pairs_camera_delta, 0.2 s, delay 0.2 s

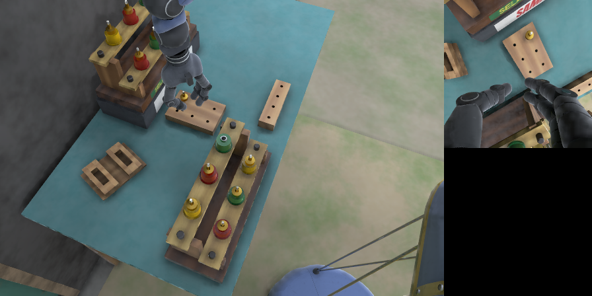R -96 -138 960, 6 48 88, 84 -50 21, 24, tips 0 -24 177, 15 22 178, -15 23 178. Base. Camera 944, 2 -50 -86

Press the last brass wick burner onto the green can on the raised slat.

position x=-25 y=-52 z=+82 rotation rx=+0.2 ry=+4.8 rz=+8.6 grip=+1 thumb thumb_x=+0 thumb_y=+0 thumb_z=+0 index index_x=+0 index_y=+0 index_z=+0 middle middle_x=+0 middle_y=+0 middle_z=+0 | base forward=+0 left=+0 turn_left=+0.0
